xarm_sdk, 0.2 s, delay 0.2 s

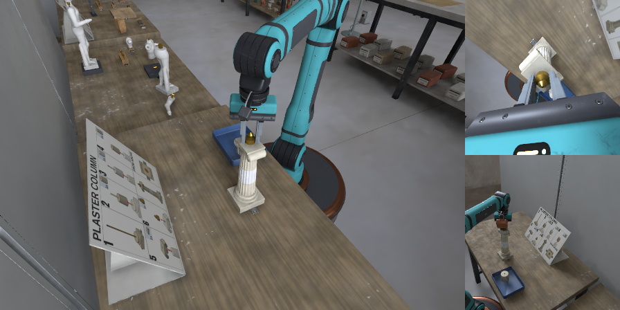R 472 94 262, 0 0 -100, 65 -76 0, 27. Camera 913 439 717, -54 -50 -68, -69 72 2
arm.set_servo_cartesian([472.1, 93.6, 261.9, 180.0, 0.0, 40.6])
arm.set_gripper_position(210)

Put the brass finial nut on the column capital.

arm.set_servo_cartesian([472.4, 93.1, 261.9, 180.0, 0.0, 40.5])
arm.set_gripper_position(326)
